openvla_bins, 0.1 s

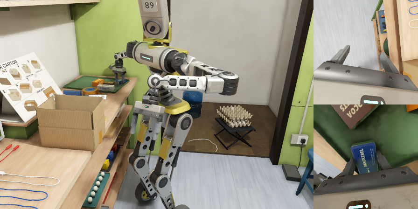R -308 -194 2172, -1 93 38, -84 -22 50, 58. L -51 115 1019, -21 98 0, -88 -20 42, 90. Base. Camera 675, 1 -92 -38

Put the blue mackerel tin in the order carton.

128 123 126 128 128 128 121 128 128 128 128 128 128 209 128 128 128
